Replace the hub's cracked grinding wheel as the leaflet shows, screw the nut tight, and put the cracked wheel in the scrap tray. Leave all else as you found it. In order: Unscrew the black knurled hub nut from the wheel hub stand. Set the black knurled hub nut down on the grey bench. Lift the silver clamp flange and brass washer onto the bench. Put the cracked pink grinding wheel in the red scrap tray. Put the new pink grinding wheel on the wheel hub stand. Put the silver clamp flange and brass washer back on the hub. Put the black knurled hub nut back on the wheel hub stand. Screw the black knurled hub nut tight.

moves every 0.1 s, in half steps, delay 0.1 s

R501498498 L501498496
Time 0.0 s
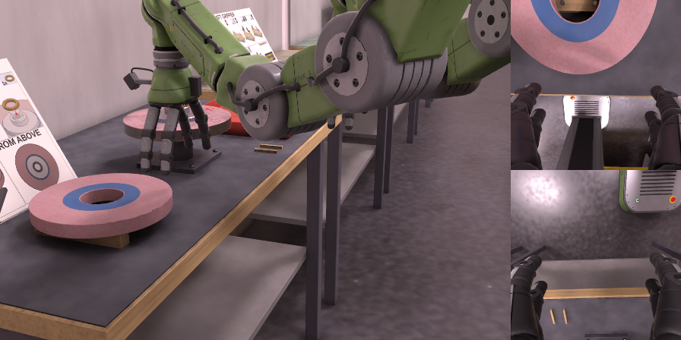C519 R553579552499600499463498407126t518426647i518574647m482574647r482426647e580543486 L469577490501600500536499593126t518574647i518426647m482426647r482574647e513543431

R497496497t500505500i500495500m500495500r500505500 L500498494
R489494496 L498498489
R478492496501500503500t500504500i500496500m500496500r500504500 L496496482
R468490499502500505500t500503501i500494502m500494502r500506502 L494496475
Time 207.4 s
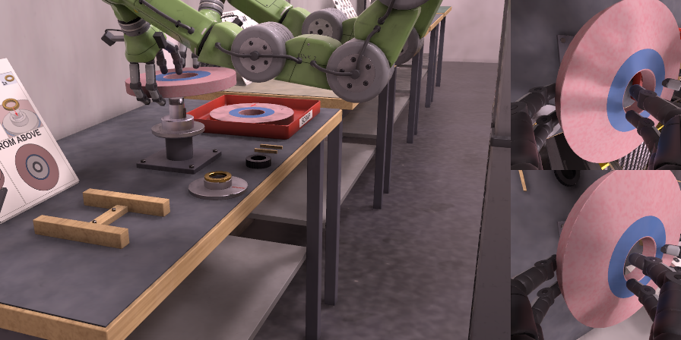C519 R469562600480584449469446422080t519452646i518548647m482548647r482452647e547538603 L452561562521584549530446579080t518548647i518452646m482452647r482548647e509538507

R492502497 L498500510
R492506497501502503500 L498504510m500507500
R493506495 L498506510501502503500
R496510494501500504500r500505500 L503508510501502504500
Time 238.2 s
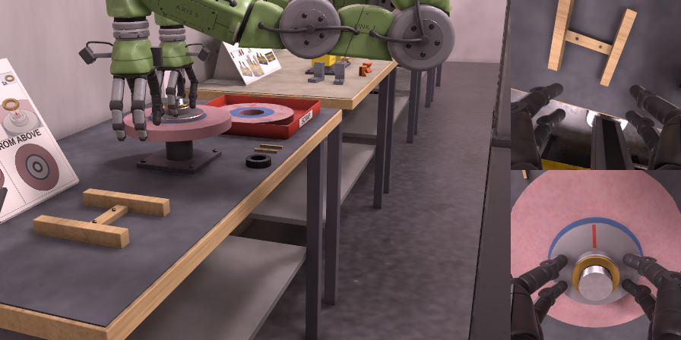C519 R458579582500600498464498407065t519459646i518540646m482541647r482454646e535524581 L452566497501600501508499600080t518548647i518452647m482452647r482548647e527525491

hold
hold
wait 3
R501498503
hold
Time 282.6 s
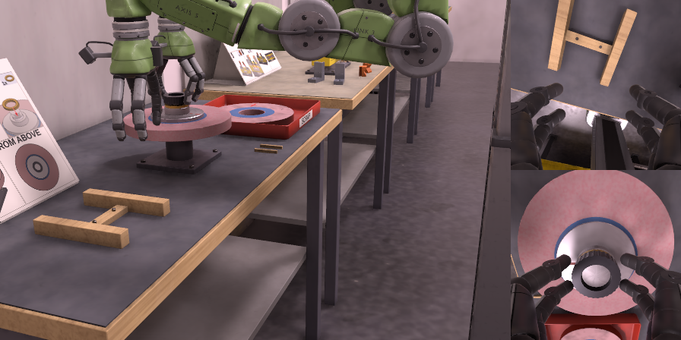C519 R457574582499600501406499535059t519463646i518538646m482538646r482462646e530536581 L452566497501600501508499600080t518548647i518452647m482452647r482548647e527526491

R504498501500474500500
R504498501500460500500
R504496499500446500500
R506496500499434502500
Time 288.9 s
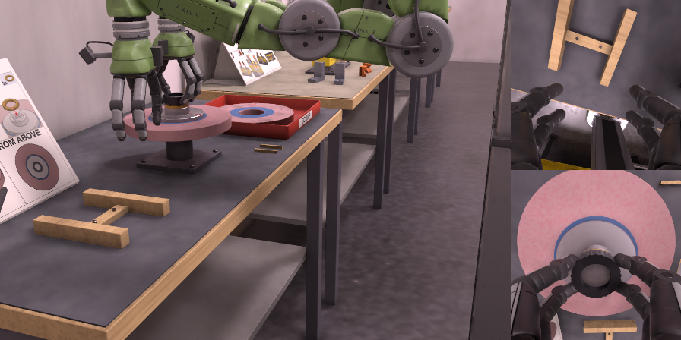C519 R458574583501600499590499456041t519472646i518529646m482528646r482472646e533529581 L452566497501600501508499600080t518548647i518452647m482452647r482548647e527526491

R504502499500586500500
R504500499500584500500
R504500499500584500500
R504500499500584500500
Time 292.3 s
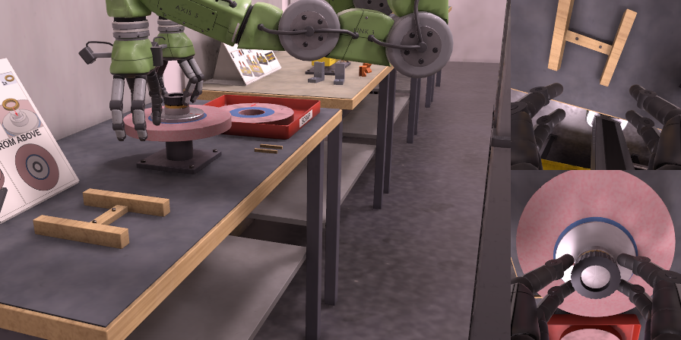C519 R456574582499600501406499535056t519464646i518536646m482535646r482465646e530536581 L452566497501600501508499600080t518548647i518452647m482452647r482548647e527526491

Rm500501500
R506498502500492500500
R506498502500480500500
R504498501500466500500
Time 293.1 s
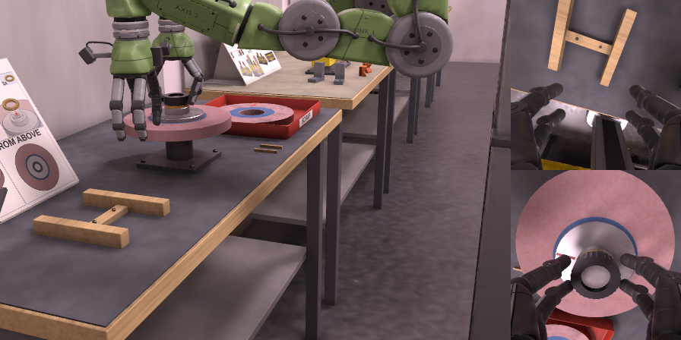C519 R456574582498600500400498499058t518463647i518537646m482538646r482463646e531536581 L452566497501600501508499600080t518548647i518452647m482452647r482548647e527526491

R504498501500404500500
R504498501500398500500
R504498499500394500500
R504498499500394500500
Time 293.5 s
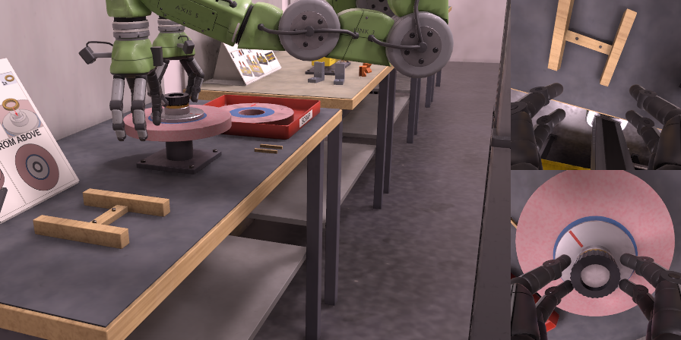C519 R457574582499600499424498435059t518463647i518537646m482538646r482463646e531535581 L452566497501600501508499600080t518548647i518452647m482452647r482548647e527526491

R504498501500396500500
R504498501500396500500
R504498501500396500500
R504498499500396500500
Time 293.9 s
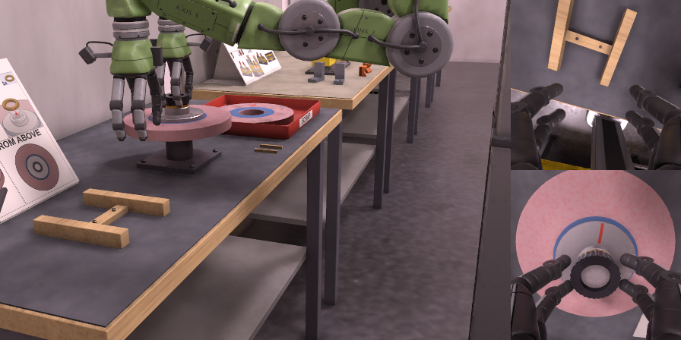C519 R458574582500600498492498400059t518463647i518537646m482538646r482463646e531533581 L452566497501600501508499600080t518548647i518452647m482452647r482548647e527526491

R504498501500396500500
R504498501499396502500
R504498501499398502500
R504498501500396500500
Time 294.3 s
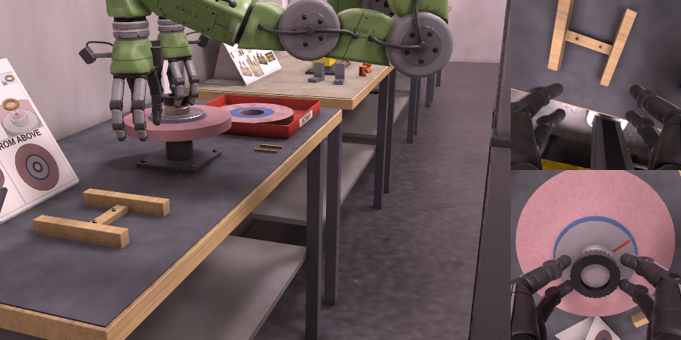C519 R458574582501600499565498424059t518463647i518537646m482538646r482463646e532531581 L452566497501600501508499600080t518548647i518452647m482452647r482548647e527526491

R504498501500396500500
R504498499500396500500
R504498501500396500500
R504498501499394502500
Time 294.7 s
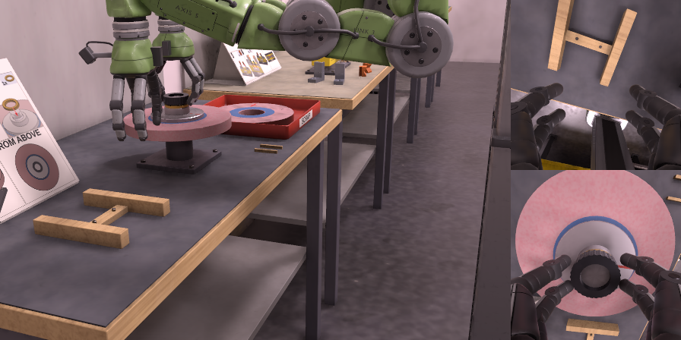C519 R458574583502600500600498491059t518463647i518537646m482538646r482463646e533528581 L452566497501600501508499600080t518548647i518452647m482452647r482548647e527526491

R504498501499396502500
R504498501500396500500
R502498501500396500500
R502498501500404500500
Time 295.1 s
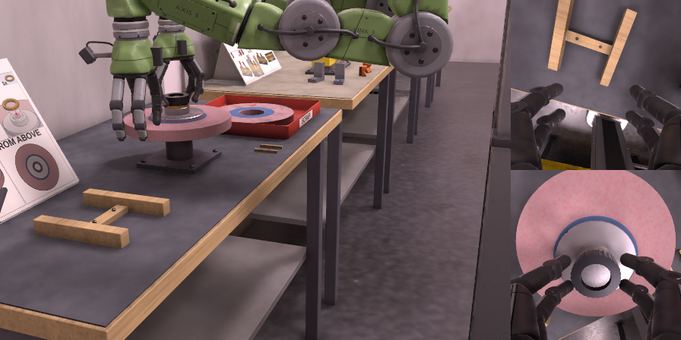C519 R458574583502600501576498565059t518463647i518537646m482538646r482463646e534524581 L452566497501600501508499600080t518548647i518452647m482452647r482548647e527526491

R504498501499416502500
R504498501499430502500
R504498501500444500500
R504498501500456500500
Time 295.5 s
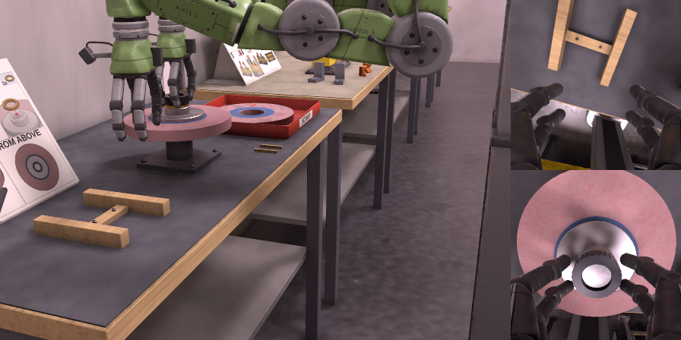C519 R457574583500600502517498599059t518463647i518537646m482538646r482463646e534521581 L452566497501600501508499600080t518548647i518452647m482452647r482548647e527526491

R504498501500468500500
R504498501500482500500
hold
hold
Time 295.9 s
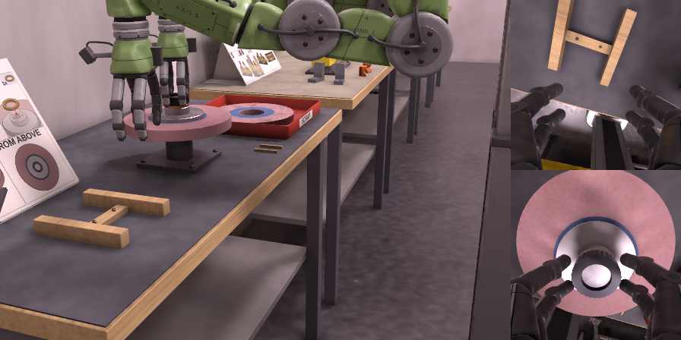C519 R457574583500600502497498600059t518463647i518537646m482538646r482463646e534520581 L452566497501600501508499600080t518548647i518452647m482452647r482548647e527526491

Rt500502500i500499500m500499500r500501500
Rt500507500i500493500m500493500r500507500
Rt500511500i500489500m500488500r500511500
Rt500507499i500490499m500490499r500510499
Rt500517495i500475493m500475493r500525493
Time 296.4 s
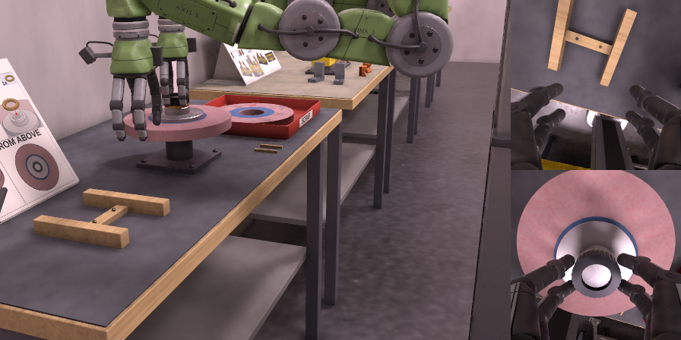C519 R457574583500600502497498600045t518470647i518531646m482531647r482470646e534520581 L452566497501600501508499600080t518548647i518452647m482452647r482548647e527526491

Rt500528489i500461484m500461484r500538484
Rt500530488i500458481m500459481r500541481
Rt500528489i500461483m500461483r500538483
Rt500526490i500463484m500463484r500536484
Rt499524491i500464485m500465485r500535485
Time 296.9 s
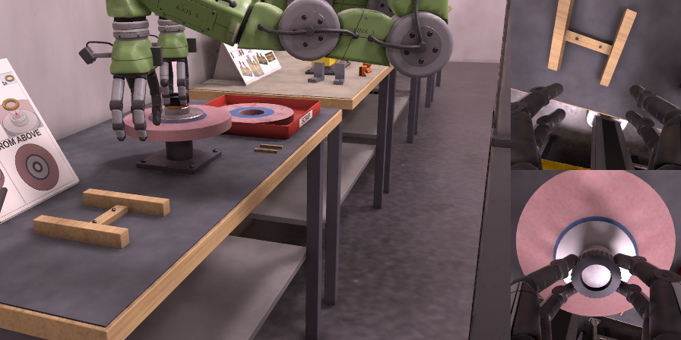C519 R457574583500600502497498600041t519472646i518529646m482529646r482472646e534520581 L452566497501600501508499600080t518548647i518452647m482452647r482548647e527526491

Ri500465486m500466486r500534486
Rt499523492i500466487r500533487
R504498501500506500500m500467487
R504500501500516500500
R504500501500528500500r500532487
R504500501500538500500i500467487
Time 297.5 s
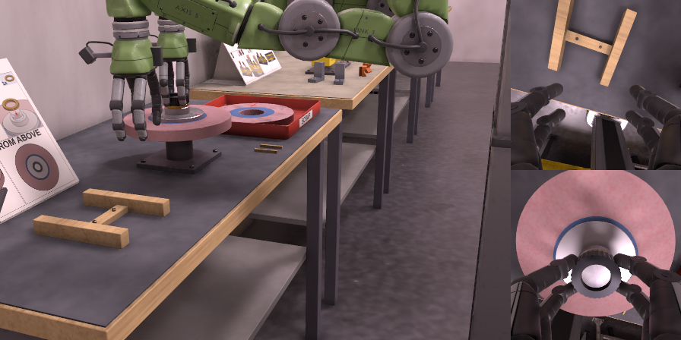C519 R457574583501600502505498600041t519472646i518529646m482529646r482472646e534521581 L452566497501600501508499600080t518548647i518452647m482452647r482548647e527526491

R504502501499548502500
R504502501499558502500
R504502501500570500500
R504500501500580500500
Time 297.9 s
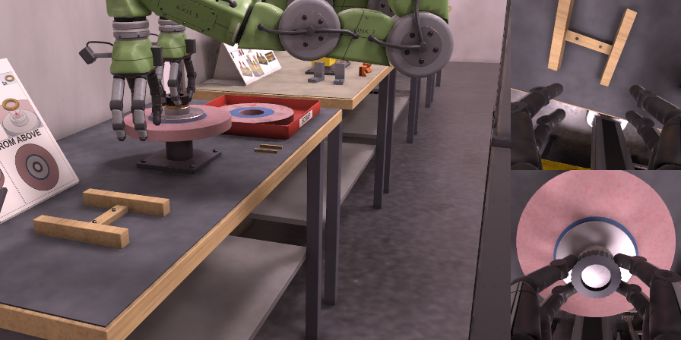C519 R457574584501600501543499590041t519472646i518529646m482529646r482472646e534523581 L452566497501600501508499600080t518548647i518452647m482452647r482548647e527526491

R504500499500584500500
R504502501500584500500
R504500501500584500500
R504500499500586500500
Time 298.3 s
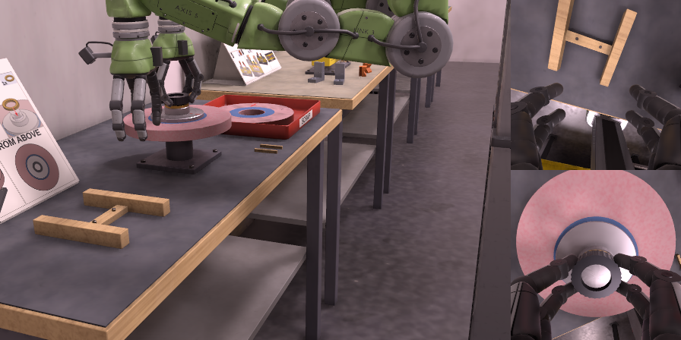C519 R458574583502600501588498548041t519472646i518529646m482529646r482472646e533526581 L452566497501600501508499600080t518548647i518452647m482452647r482548647e527526491

R504500499500586500500
R504500499500584500500
R504500499500584500500
R504500499500584500500
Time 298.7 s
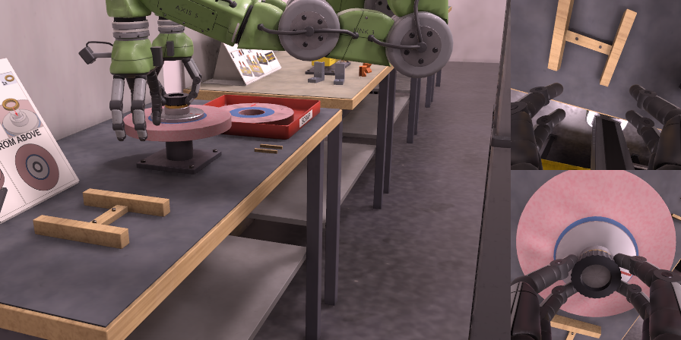C519 R458574583502600500599498486041t519472646i518529646m482529646r482472646e533528581 L452566497501600501508499600080t518548647i518452647m482452647r482548647e527526491

R504500499500586500500
R504500499500584500500
R504500499500584500500
R504498499500584500500
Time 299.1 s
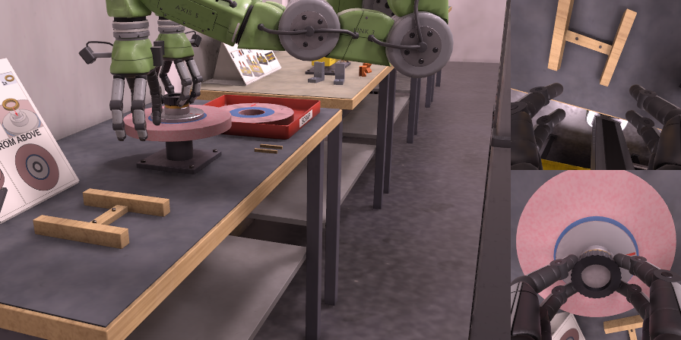C519 R458574583501600499577498436041t519472646i518529646m482529646r482472646e532530581 L452566497501600501508499600080t518548647i518452647m482452647r482548647e527526491

R504500499500584500500
R504500499500586500500
R504498499500586500500
R504498499500584500500
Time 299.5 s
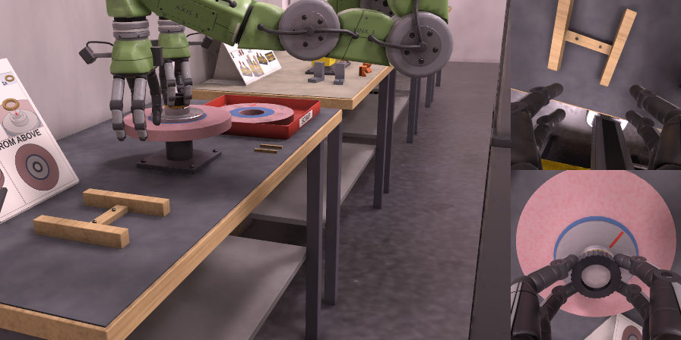C519 R458574582500600498523498403041t519472646i518529646m482529646r482472646e532532581 L452566497501600501508499600080t518548647i518452647m482452647r482548647e527526491

R504500499500584500500
R504500499500584500500
R504500499500584500500
R504498499500584500500
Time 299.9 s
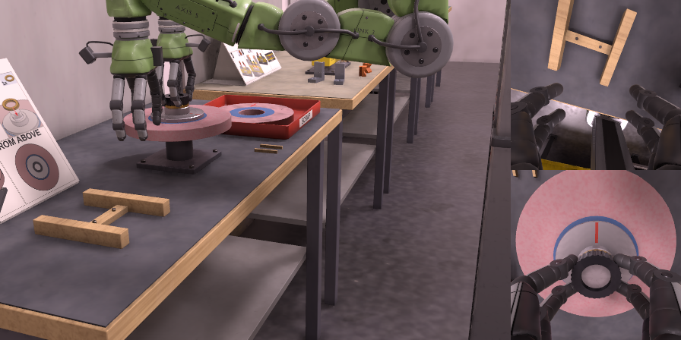C519 R457574582499600499454498411041t519472646i518529646m482529646r482472646e531534581 L452566497501600501508499600080t518548647i518452647m482452647r482548647e527526491

R504498499500586500500
R504500499500586500500
R504500499500584500500
R504498499500582500500
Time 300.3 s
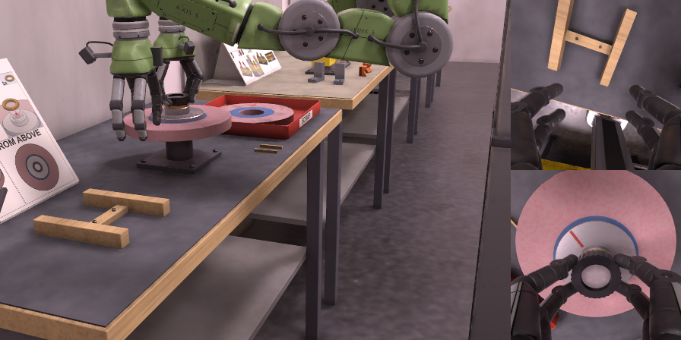C519 R457575582498600500410498456041t519472646i518529646m482529646r482472646e531536581 L452566497501600501508499600080t518548647i518452647m482452647r482548647e527526491

R503498499500578500500
R503500499500570500500
R504498499500556500500
R504498499500546500500
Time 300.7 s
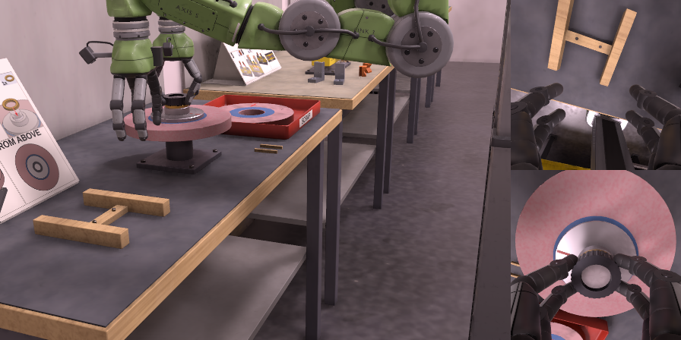C519 R457575582498600501400498505041t519472646i518529646m482529646r482472646e531536581 L452566497501600501508499600080t518548647i518452647m482452647r482548647e527526491

R503500499500536500500t499522492i501466486m501467486r501532487
R504500499500526500500
R504498499500514500500
Rt500523492i501466486m501466486r501533486
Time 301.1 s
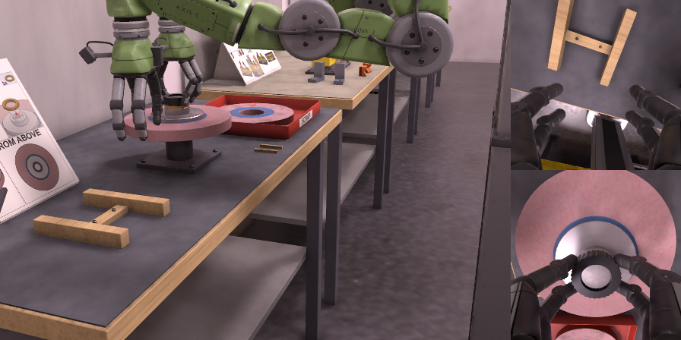C519 R457575582499600501406498533041t518472646i518529646m482529646r482472646e531536581 L452566497501600501508499600080t518548647i518452647m482452647r482548647e527526491

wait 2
R504498499500500500500t499514496i501478493m501478493r501521493
Rt500502499i500496499m500496499r500504499
Rt500499500i500501500m500501500r500499500
Rt500499500i500501500m500501500r500499500
Rt500498500i500501500m500501500r500499500
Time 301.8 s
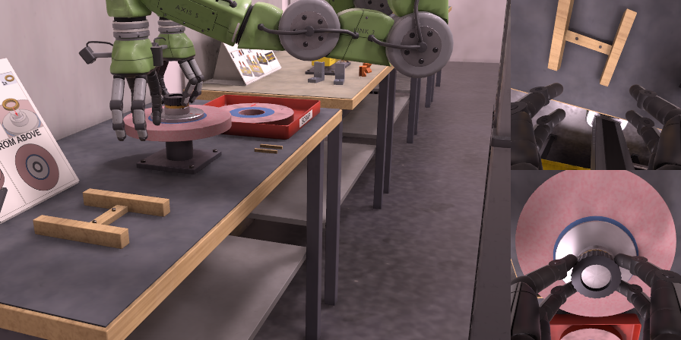C519 R457575582499600501406499535046t519469646i518532646m482532646r482470646e531536581 L452566497501600501508499600080t518548647i518452647m482452647r482548647e527526491

Rt500498500i500501500m500502500r500498500
R504498501t500494500i500506500m500506500r500493500
Ri500507500m500507500r500492500
Ri500505501m500505501r500495501
Rt500498501m500501501
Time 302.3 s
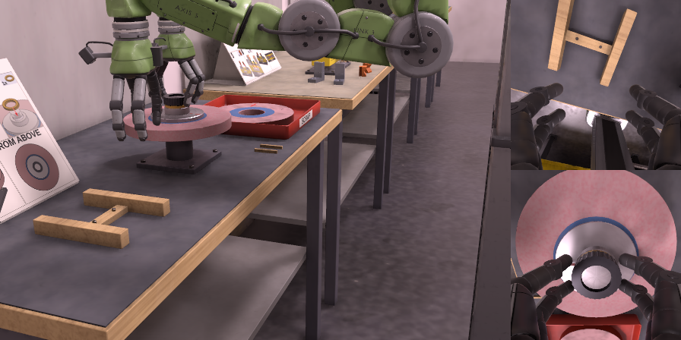C519 R457575582499600501406499535057t519464646i518537646m482537646r482463646e531536581 L452566497501600501508499600080t518548647i518452647m482452647r482548647e527526491

R504496501500496500500
R504494501499486502500i500499500m500499500
R504492499499472502500
R504494499500460500500
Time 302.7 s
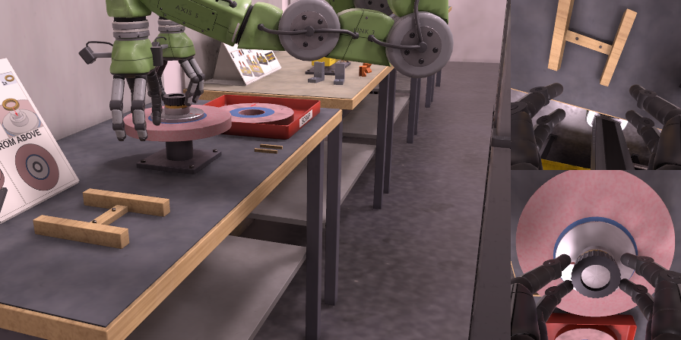C519 R457574582498600501403498525059t519463647i518538647m482537647r482462647e531536581 L452566497501600501508499600080t518548647i518452647m482452647r482548647e527526491

R504496501500448500500
R504498501500434500500
R504500501500422500500
R504498501500410500500
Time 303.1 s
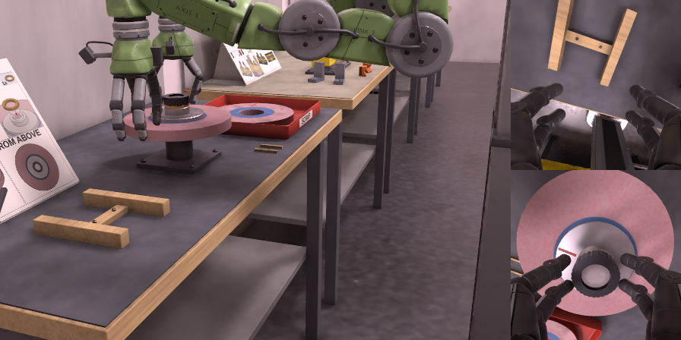C519 R457574582498600500403498477059t519463647i518538647m482537647r482462647e531535581 L452566497501600501508499600080t518548647i518452647m482452647r482548647e527526491

R504498501500400500500
R504498501500396500500
R506498502500396500500
R506496502500396500500
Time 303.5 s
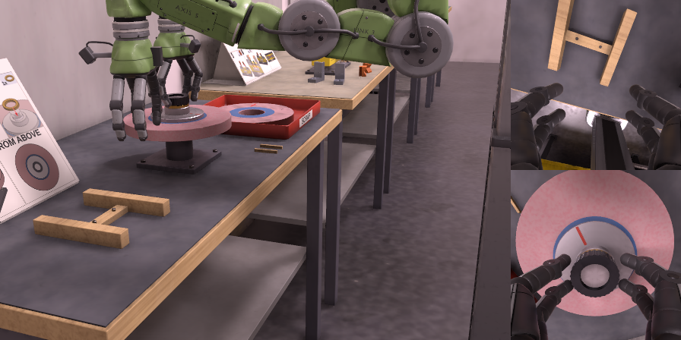C519 R457574582499600499446498416059t519463647i518538647m482537647r482462647e531534581 L452566497501600501508499600080t518548647i518452647m482452647r482548647e527526491

R504498501500396500500
R502498501500396500500
R504498501500394500500
R504498499500396500500
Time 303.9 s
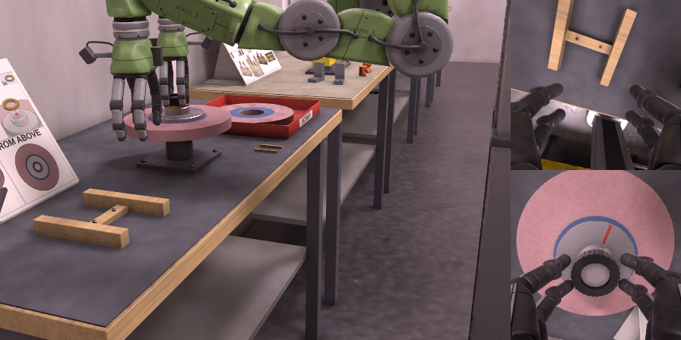C519 R458574582500600498521498402059t519463647i518538647m482537647r482462647e532532581 L452566497501600501508499600080t518548647i518452647m482452647r482548647e527526491

R504498501500396500500
R504498501500396500500
R504496501500396500500
R504498501499396502500
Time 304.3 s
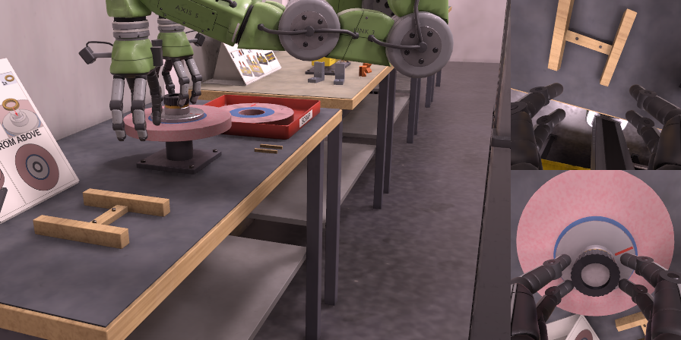C519 R458574583502600499584498446059t519463647i518538647m482537647r482462647e532529581 L452566497501600501508499600080t518548647i518452647m482452647r482548647e527526491

R504500499499396502500
R504498501500396500500
R504496501500396500500
R504498501500396500500
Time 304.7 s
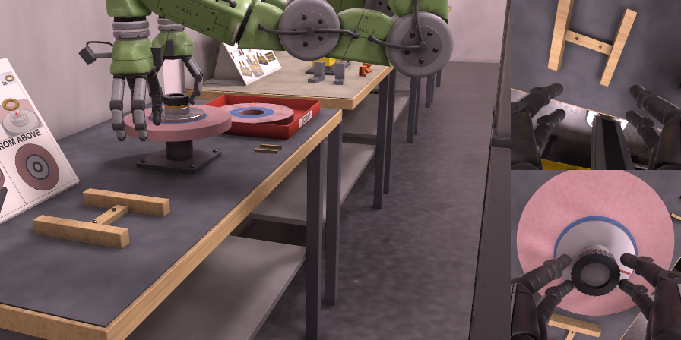C519 R458574583502600500598498522059t519463647i518538647m482537647r482462647e533526581 L452566497501600501508499600080t518548647i518452647m482452647r482548647e527526491

R504500501499396502500
R504498501499396502500
R504498501500402500500
R502498501500410500500
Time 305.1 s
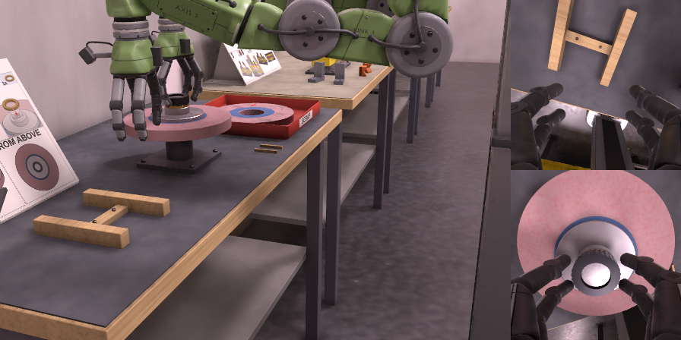C519 R457574584501600501562498578059t519463647i518538647m482537647r482462647e534524581 L452566497501600501508499600080t518548647i518452647m482452647r482548647e527526491

R502498501500422500500
R504498501500436500500
R504498501499448502500
R504498501499462502500
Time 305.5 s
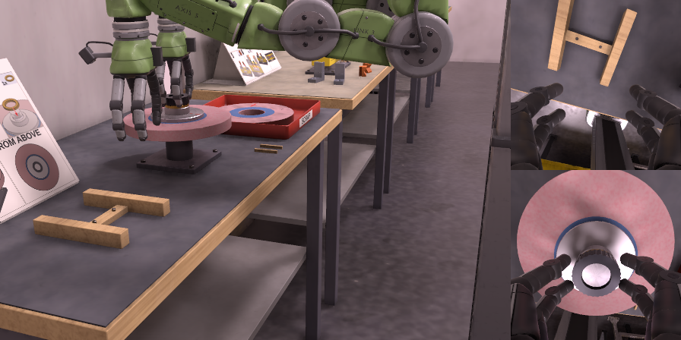C519 R457574583500600502508498600059t519463647i518538647m482537647r482462647e534520581 L452566497501600501508499600080t518548647i518452647m482452647r482548647e527526491

R504498501500476500500
R504498501500488500500
hold
hold
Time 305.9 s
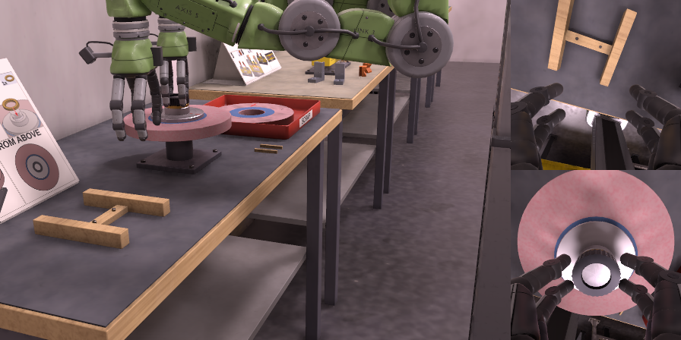C519 R457574583500600502496498600059t519463647i518538647m482537647r482462647e534520581 L452566497501600501508499600080t518548647i518452647m482452647r482548647e527526491

Rt500505500i500495500m500495500r500505500
Rt500510500i500490500m500490500r500510500
Rt500512500i500488500m500488500r500512500
Rt500504499i500495499m500495499r500505499
Rt500513496i500481494m500481494r500519494
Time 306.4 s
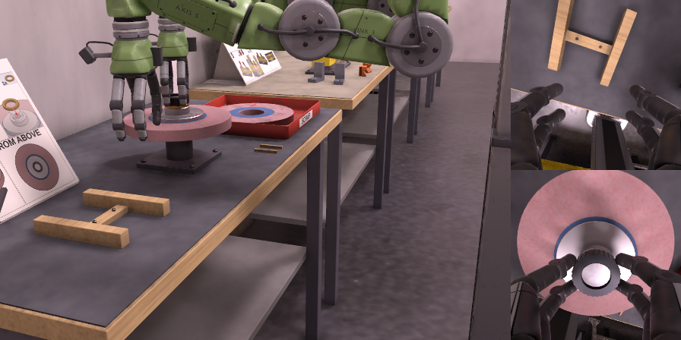C519 R457574583500600502496498600044t519470647i518531647m482531647r482470647e534520581 L452566497501600501508499600080t518548647i518452647m482452647r482548647e527526491

Rt499524490i500465485m500465485r500535485
Rt499531487i500456479m500456479r500543479
hold
Rm500458480
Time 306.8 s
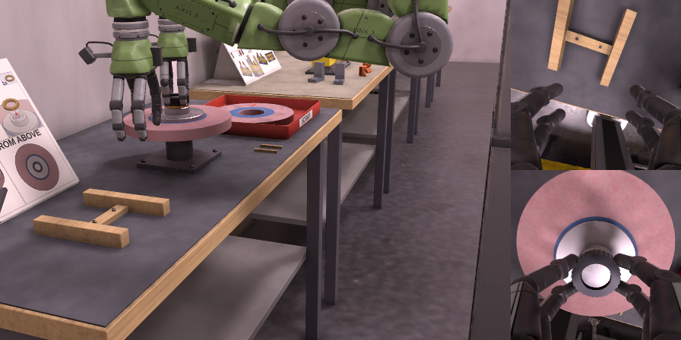C519 R457574583500600502496498600040t519473646i518529646m482528646r482472646e534520581 L452566497501600501508499600080t518548647i518452647m482452647r482548647e527526491

Ri500458480
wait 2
R504496499500504500500
R504496499500510500500
R504498501500518500500
R504498501500528500500
R504498499500536500500
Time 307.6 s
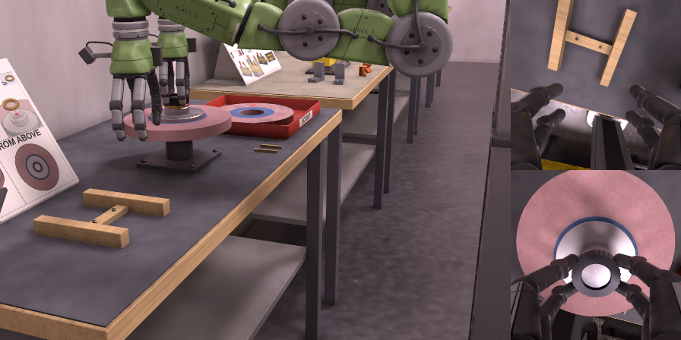C519 R457574583500600502504498600040t519473646i518529646m482528646r482472646e534520581 L452566497501600501508499600080t518548647i518452647m482452647r482548647e527526491

R504500499500546500500
R504500501500554500500
R504502501500562500500
R504502501500568500500
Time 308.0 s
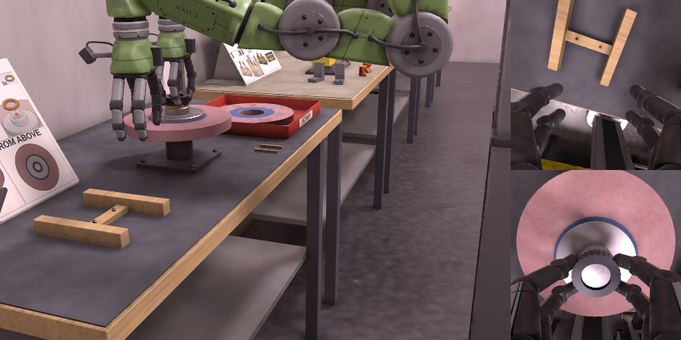C519 R457574584501600501536498593040t519473646i518529646m482528646r482472646e534522581 L452566497501600501508499600080t518548647i518452647m482452647r482548647e527526491

R504502499500572500500
R504502499500572500500
R504502499500570500500
R504502499500570500500
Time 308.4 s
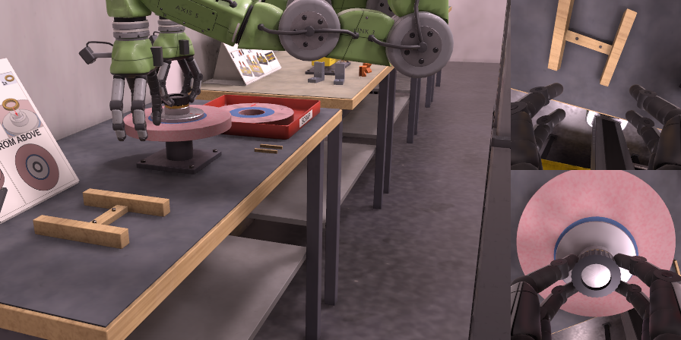C519 R457574584501600501578498562040t519473646i518529646m482528646r482472646e534525581 L452566497501600501508499600080t518548647i518452647m482452647r482548647e527526491

R504500499500572500500
R504500499500572500500
R504500499500572500500
R504500499500570500500
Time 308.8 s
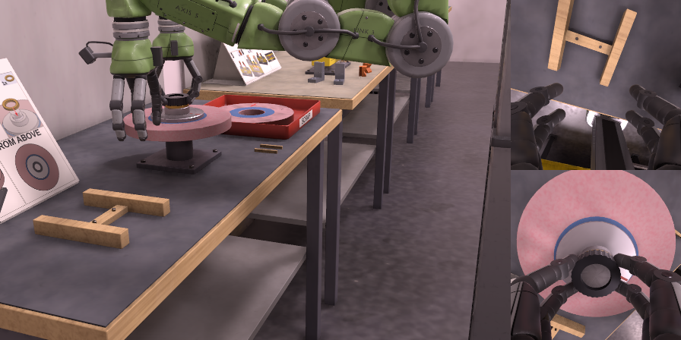C519 R458574583501600500600499507040t519473646i518529646m482528646r482472646e533527581 L452566497501600501508499600080t518548647i518452647m482452647r482548647e527526491

R504500499500570500500
R504500499500570500500
R504500499500570500500
R504500499500572500500
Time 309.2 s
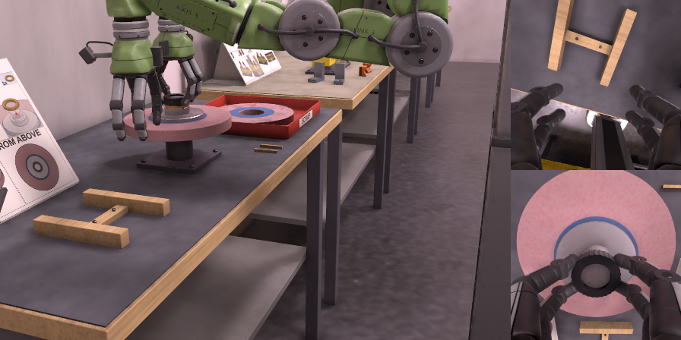C519 R458574583501600500592499461040t519473646i518529646m482528646r482472646e533529581 L452566497501600501508499600080t518548647i518452647m482452647r482548647e527526491

R504500499500572500500
R504500499500570500500
R504500499500570500500
R504500499500572500500
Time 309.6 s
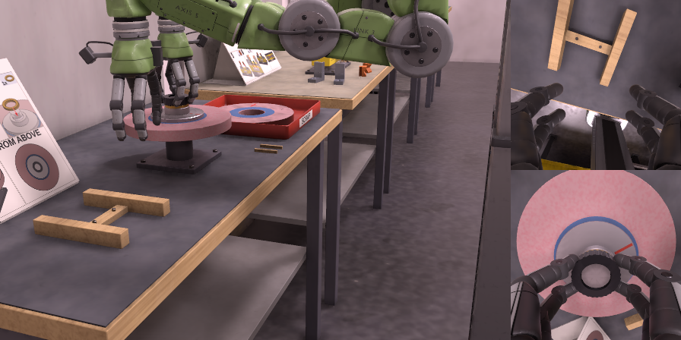C519 R458574583501600499559499419040t519473646i518529646m482528646r482472646e532531581 L452566497501600501508499600080t518548647i518452647m482452647r482548647e527526491

R504500499500572500500
R504498499500570500500
R504500499500570500500
R504500499499570502500
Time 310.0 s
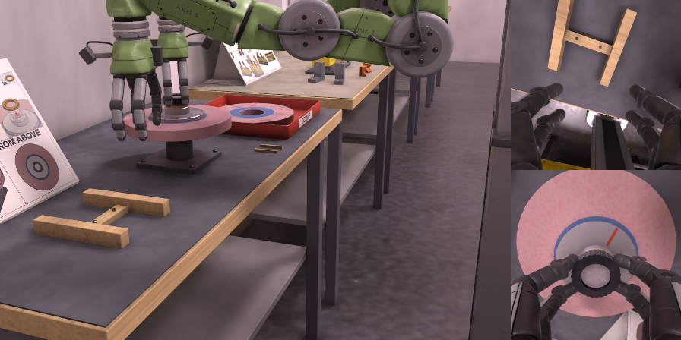C519 R458574582500600499503499400040t519473646i518529646m482528646r482472646e531533581 L452566497501600501508499600080t518548647i518452647m482452647r482548647e527526491

R504498499499572502500
R504498499500572500500
R504500499500570500500
R504500499500570500500
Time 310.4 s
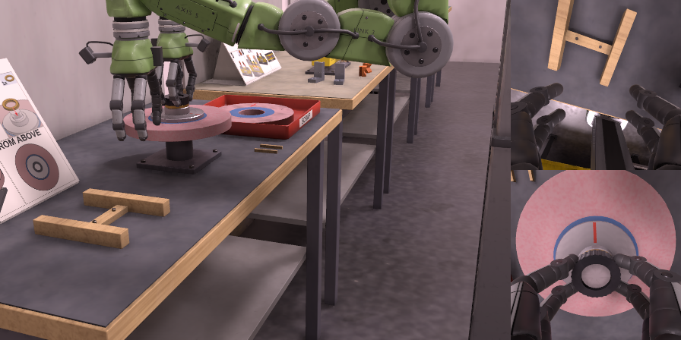C519 R458574582499600499457498410040t519473646i518529646m482528646r482472646e531534581 L452566497501600501508499600080t518548647i518452647m482452647r482548647e527526491

R504498499500570500500
R504498499500572500500
R503500499500572500500
R504500499500572500500
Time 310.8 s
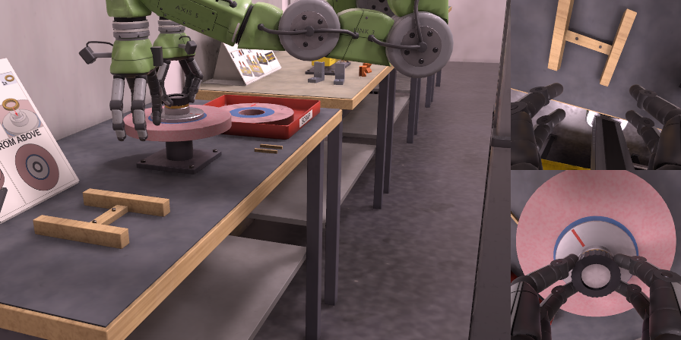C519 R457574582499600500417499444040t519473646i518529646m482528646r482472646e531535581 L452566497501600501508499600080t518548647i518452647m482452647r482548647e527526491

R504498499500570500500
R503498499500568500500
R504500499500560500500
R504500499500552500500
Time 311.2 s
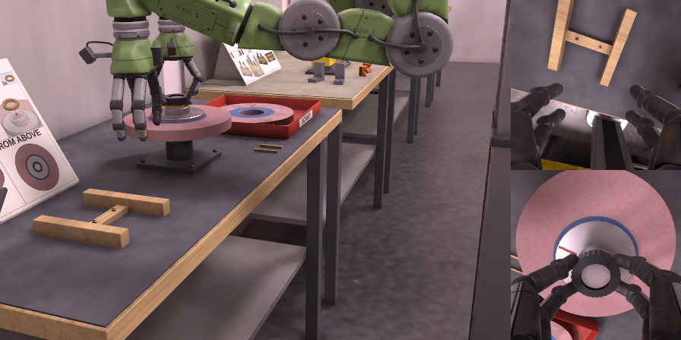C519 R457574582499600500400499494040t519473646i518528646m482528646r482472646e531536581 L452566497501600501508499600080t518548647i518452647m482452647r482548647e527526491

R503498499500544500500
R504498499500536500500
R504498499500526500500
R503500499500516500500
